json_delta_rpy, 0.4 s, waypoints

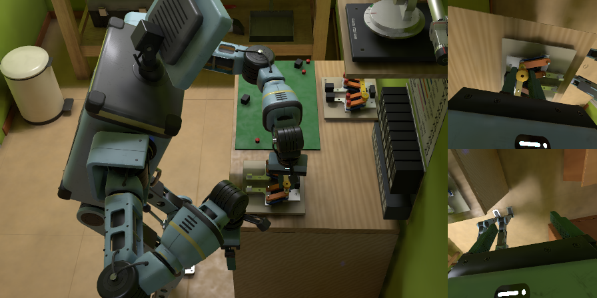R 329 -383 221, 0 0 -100, 0 -100 0, 110. L 477 -87 95, 0 -1 -100, -100 7 0, 24. Base. Camera 417 -1182 1563, -7 64 -76, 100 5 -5

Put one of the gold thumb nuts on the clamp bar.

{"right": {"position": {"x": -0.2, "y": -0.3, "z": 0.0}}, "left": {"position": {"x": 0.3, "y": 0.7, "z": -4.6}, "rotation": {"roll": 0.0, "pitch": -0.1, "yaw": -0.1}, "grip": 0.00}, "base": {"forward": -0.1, "left": 0.1, "turn_left": 0.0}}
